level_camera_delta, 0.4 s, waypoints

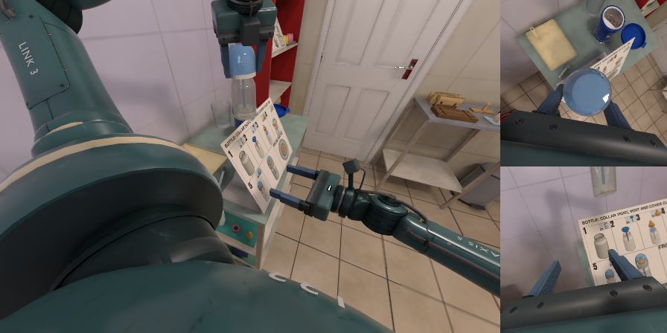R 86 313 293, -83 12 55, 55 -3 84, 88. L -18 94 455, -6 91 41, 95 -7 31, 68. Base. Head 50 42. Camera 539, 0 67 74, 100 0 0

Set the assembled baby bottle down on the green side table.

R500500500500500500500 L471504577501516500492 B500500500
